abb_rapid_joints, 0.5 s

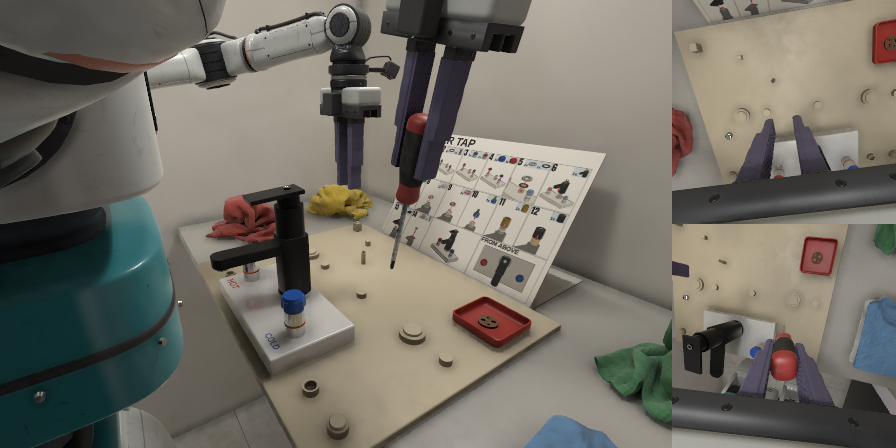R joints 115 42 -90 109 -62 88 -111, 395 -112 303, 0 21 -98, 0 -98 -21, 29. L joints 97 34 -85 93 96 -98 59, 483 151 213, -1 0 -100, 0 -100 0, 26. Torso joints 351. Base. Camera 117 -397 382, 49 79 -36, 85 -53 -2
T_ROB_R: MoveAbsJ [114.8,42.0,-90.1,108.7,-62.4,88.1,-111.2], vmax, fine, tool0;
T_ROB_R: g_MoveTo 28.6;
T_ROB_L: MoveAbsJ [96.6,33.8,-85.4,92.7,96.4,-98.0,59.3], vmax, fine, tool0;
T_ROB_L: g_MoveTo 26.1;
Set_torso [351.5];
Set_base [0.0,0.0,0.0];

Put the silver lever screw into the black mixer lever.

T_ROB_R: g_MoveTo 0.3;
T_ROB_L: MoveAbsJ [90.6,32.3,-87.8,84.9,90.4,-92.5,52.5], vmax, fine, tool0;
Set_base [-0.2,0.0,0.0];
